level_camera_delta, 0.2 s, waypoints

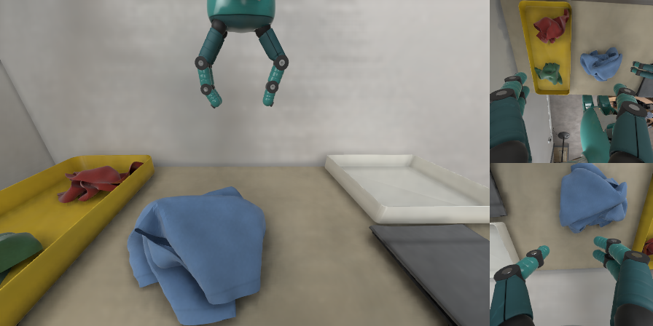R -5 25 299, 0 100 -1, -100 0 0, 67, tips 0 -43 146, 12 41 147, -12 41 147. L -298 -183 309, 0 100 0, 100 0 0, 126, tips 0 75 145, 12 -74 147, -12 -74 147. Base. Head 0 26. Camera 291, 0 44 90, 100 0 0

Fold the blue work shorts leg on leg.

R489534514501500500509t500495500i500505500m500505500 L500500500
